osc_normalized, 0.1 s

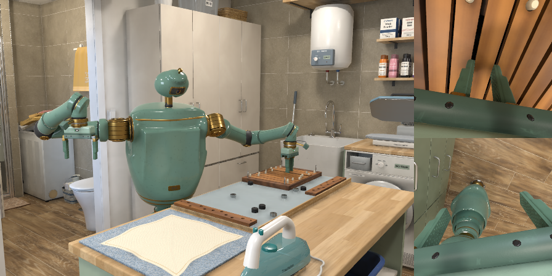R 267 -420 212, 0 0 -100, -50 -87 0, 110. L 194 620 46, 0 0 -100, 47 -88 0, 27. Base. Camera 1829 -498 497, -92 37 -14, 37 93 0

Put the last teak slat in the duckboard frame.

[0.000, 0.000, 0.000, 0.000, 0.000, 0.000, -1.00, 0.000, 0.000, 0.000, 0.000, 0.000, 0.000, 0.24, 0.000, 0.000, 0.000]
